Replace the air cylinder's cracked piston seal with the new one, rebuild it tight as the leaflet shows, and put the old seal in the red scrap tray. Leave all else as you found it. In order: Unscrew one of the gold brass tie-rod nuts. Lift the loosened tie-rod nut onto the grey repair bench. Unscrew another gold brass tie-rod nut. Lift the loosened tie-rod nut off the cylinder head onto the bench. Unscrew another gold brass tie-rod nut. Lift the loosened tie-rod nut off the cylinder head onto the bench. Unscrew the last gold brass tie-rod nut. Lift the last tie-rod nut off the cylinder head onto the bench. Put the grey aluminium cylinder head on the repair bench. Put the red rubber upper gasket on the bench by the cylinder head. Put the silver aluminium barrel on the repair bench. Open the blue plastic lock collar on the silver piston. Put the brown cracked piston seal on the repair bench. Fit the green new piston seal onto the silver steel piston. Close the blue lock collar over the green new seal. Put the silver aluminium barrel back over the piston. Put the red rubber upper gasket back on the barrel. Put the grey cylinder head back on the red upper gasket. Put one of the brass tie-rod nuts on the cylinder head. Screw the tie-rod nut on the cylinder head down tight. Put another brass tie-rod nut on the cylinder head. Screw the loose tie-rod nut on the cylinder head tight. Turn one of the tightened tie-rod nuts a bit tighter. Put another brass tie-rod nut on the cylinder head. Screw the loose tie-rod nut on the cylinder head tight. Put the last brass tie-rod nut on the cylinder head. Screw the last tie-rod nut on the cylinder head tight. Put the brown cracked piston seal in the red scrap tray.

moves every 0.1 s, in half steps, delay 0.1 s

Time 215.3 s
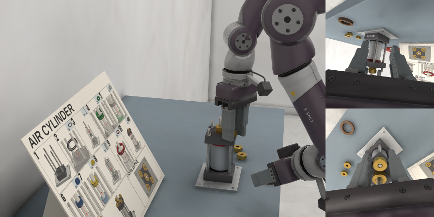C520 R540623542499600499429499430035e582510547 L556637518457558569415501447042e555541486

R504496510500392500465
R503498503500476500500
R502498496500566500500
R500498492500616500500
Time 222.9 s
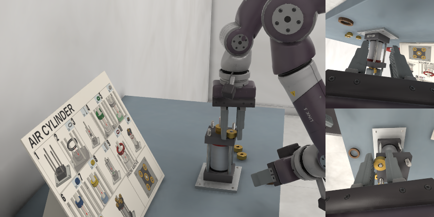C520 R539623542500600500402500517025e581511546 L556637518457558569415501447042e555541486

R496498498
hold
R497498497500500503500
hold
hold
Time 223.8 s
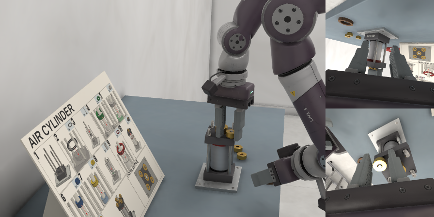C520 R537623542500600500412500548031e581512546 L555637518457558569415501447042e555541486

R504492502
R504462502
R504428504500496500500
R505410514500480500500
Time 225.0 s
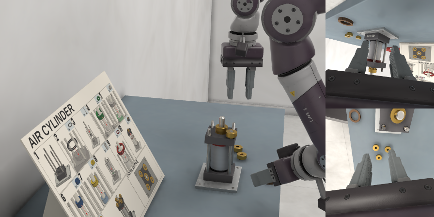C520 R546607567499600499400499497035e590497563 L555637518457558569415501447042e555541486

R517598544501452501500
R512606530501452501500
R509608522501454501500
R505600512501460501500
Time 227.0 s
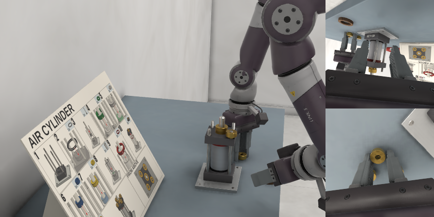C520 R550655581499600499420499439025e579535574 L556637518457558569415501447042e555541486

hold
R501480499500498500500
R500450497500494500500
R493422493500484500500
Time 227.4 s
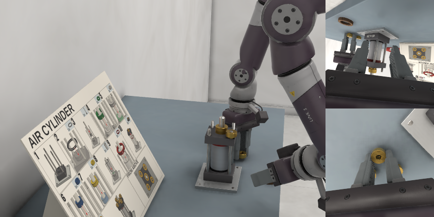C520 R550654581500600499421499439024e579534574 L555637518457558569415501447042e555541486

R486408485500470500500
R480402478500460500500
R477402475500458500500
R476404474499458499500
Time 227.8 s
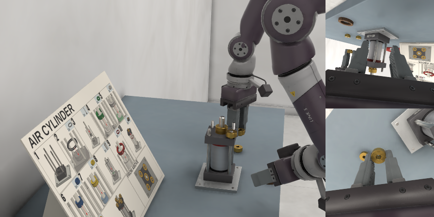C520 R547637579499600500434499425024e582519571 L556637518457558569415501447042e555541486

R474406472499458499500
R465414465500456500500
R454430453501456499500
R443450441501458499500
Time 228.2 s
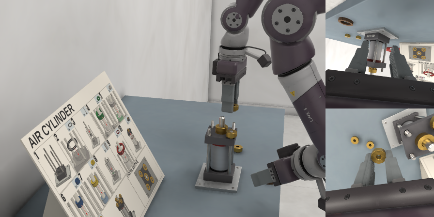C520 R540616572499600500462499407024e585506566 L556637518457558569415501447042e555541486

R433468434500458500500
R445500444499462501500
R470536468499472501500
R489546488499482501500
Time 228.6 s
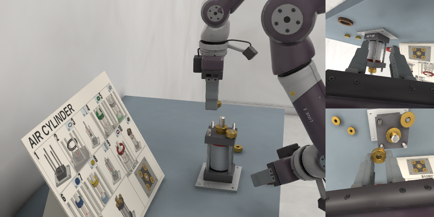C520 R528613560500600500490500400024e581508558 L555637518457558569416501447042e555541486

hold
R504506502
hold
R503498500
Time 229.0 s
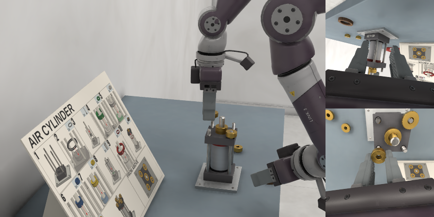C520 R527618559500600500495500400024e579513557 L556637518457558569415501447042e555541486

hold
R501500501
R501510501
R503518500
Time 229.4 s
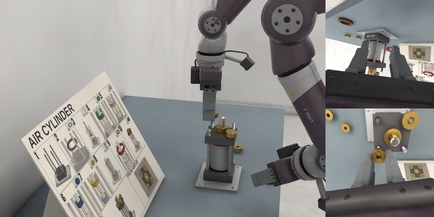C520 R527618559500600500495500400024e579513557 L555637518457558569415501447042e555541486

R503522500
R503520500500508500500
R504512504500542500500
R504504507500580500500
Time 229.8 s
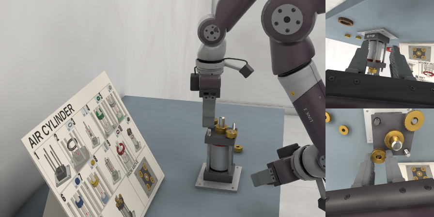C520 R527623560500600500490500400024e577517557 L555637518457558569415501447042e555541486

R504498507500602500500
R505496506500608500500
R507498505500608500500
R508498503501606499500
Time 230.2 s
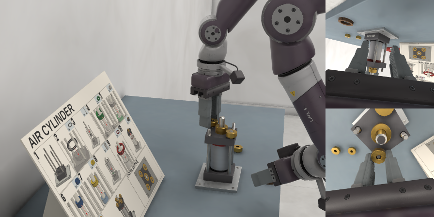C520 R528623561500600500427499432024e578517558 L556637518457558569415501447042e555541486

R507496502501606499500
R508498500501606499500
R507498499500606500500
R506498497500600500500
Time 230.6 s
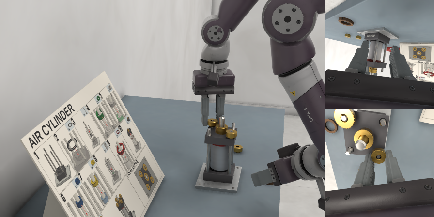C520 R529623562500600500400500502024e578516559 L556637518457558569415501447042e555541486

R503498497500564500500
hold
hold
hold
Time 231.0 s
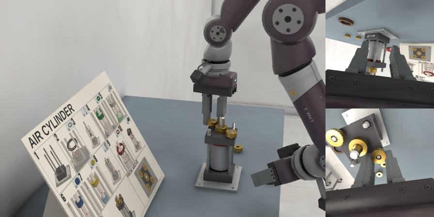C520 R530623562499600500408500539024e578515559 L556637518457558569415501447042e555541486

R496496498500454500510
R492496500500408500500
R492496500500386500500
R496498498500384500500
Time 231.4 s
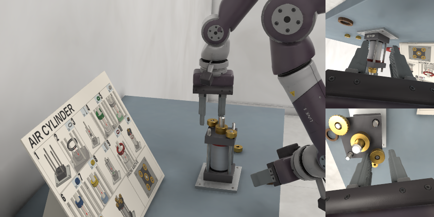C520 R529623562500600500400500498034e578516559 L555637518457558569416501447042e555541486

R497498497500386500500
R496498496499386501500
R495498494499386501500
R496498493500386500500
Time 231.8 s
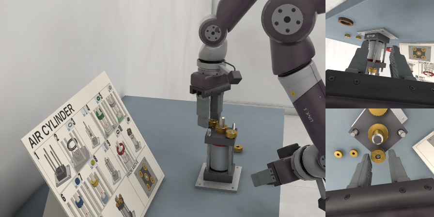C520 R527623561499600500434499425034e578517558 L556637518457558569415501447042e555541486

R499498493500384500500
R500498494500400500466
R501498499500480500500
R503498506500568500500
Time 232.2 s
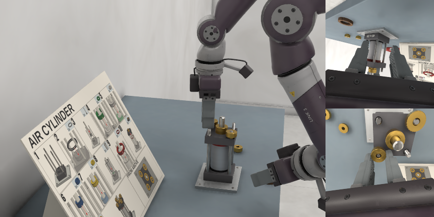C520 R527623559500600500501500400025e577517557 L555637518457558569415501447042e555541486

R505498509500616500500
R507498510501624499500
R510498507501624499500
R511498506501624499500
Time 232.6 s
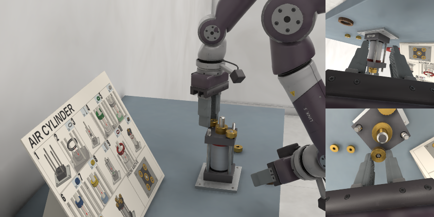C520 R527623561500600499429499429025e577517558 L556637518457558569415501447042e555541486

R511498503501624499500
R511498500501626499500
R511498498501624499500
R510498496501608499510
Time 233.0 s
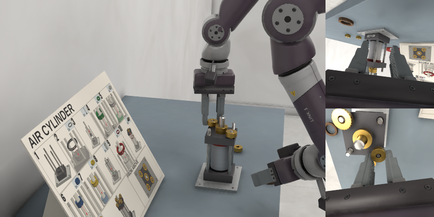C520 R530623562499600500401499511025e578516559 L556637518457558569415501447042e555541486

R500498497500526500500
R494498500499434499500
R493498501499386499500
R494498500500376500500
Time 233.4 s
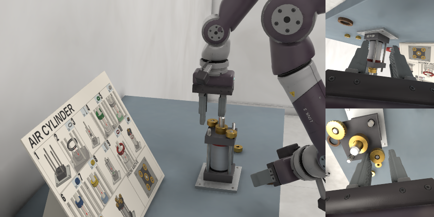C520 R529623562500600500401500510035e578515559 L555637518457558569415501447042e555541486

R494498497499376501500
R493498495499376501500
R493498493499376501500
R497498491500376500500
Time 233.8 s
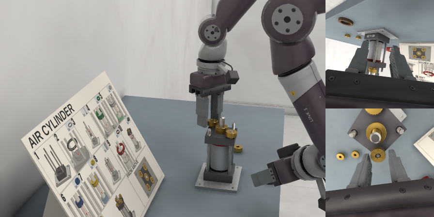C520 R527623561500600499430499429035e578517559 L556637518457558569415501447042e555541486

R499498490500376500500
R500498492499392501465
R501498499499474501500
R503498506501566501500
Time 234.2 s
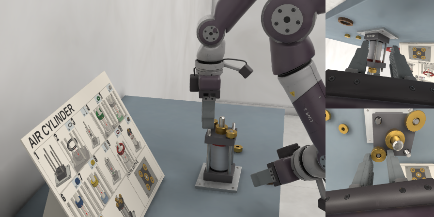C520 R527623559500600499500499400025e577517557 L555637518457558569415501447042e555541486

R504498510501614499500
R507498510501626499500
R510498507501624499500
R510498505503624500500
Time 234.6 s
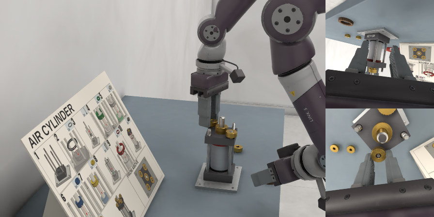C520 R527623561500600499429499430025e577517558 L556637518457558569415501447042e555541486

R511498503501624499500
R511498500501626499500
R511498498501624499500
R507498496501606499510
